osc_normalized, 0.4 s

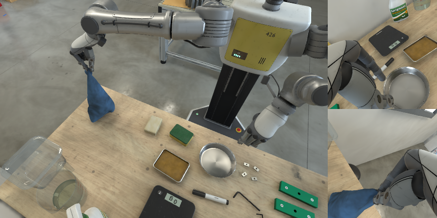R 575 -559 274, -1 0 -100, 48 -88 0, 0, tips 17 44 136, 17 59 136, 7 48 68, -11 47 60. L 550 71 194, -3 -17 -99, -98 21 0, 17, tips 15 -28 134, 16 -74 136, 7 -47 80, -11 -43 71. Camera 948 -49 759, -54 -26 -80, -44 90 1

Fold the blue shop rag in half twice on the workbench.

[0.000, 0.000, 0.000, 0.000, 0.000, 0.000, 1.00, 0.000, 0.000, 0.000, 0.000, 0.000, 0.000, 0.000, 0.000, 0.000, 0.000, 0.000, 0.000, 0.000, 0.000, 0.000, 0.000, 0.000, 0.000, 0.68, 0.000, 0.000, 0.000, 0.000, 0.000, 0.000, 0.000, 0.000, 0.000, 0.000, 0.000, 0.000]
